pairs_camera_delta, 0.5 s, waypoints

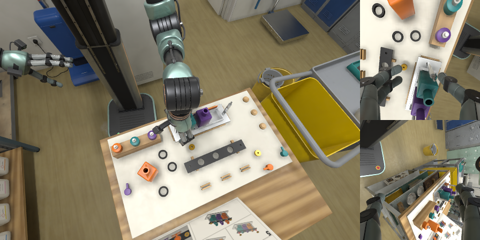R -424 -166 583, 71 11 70, 68 -37 -63, 126, tips 0 -75 146, 12 74 147, -12 74 147. L -9 33 562, -5 38 92, -55 -78 29, 65, tips 0 42 145, 12 -41 146, -12 -41 146. Base. Camera 692, 5 -38 -92

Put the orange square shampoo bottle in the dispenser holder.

R: position x=-1 y=+1 z=+0 rotation rx=+0.1 ry=+0.0 rz=+0.0 thumb thumb_x=+0 thumb_y=+0 thumb_z=+0 index index_x=+0 index_y=+0 index_z=+0 middle middle_x=+0 middle_y=+0 middle_z=+0 | L: position x=-103 y=+124 z=-55 rotation rx=+1.7 ry=-9.8 rz=-23.6 grip=+1 thumb thumb_x=+0 thumb_y=+0 thumb_z=+0 index index_x=+0 index_y=-1 index_z=+0 middle middle_x=+0 middle_y=-1 middle_z=+0 | base forward=+0 left=+0 turn_left=+0.0
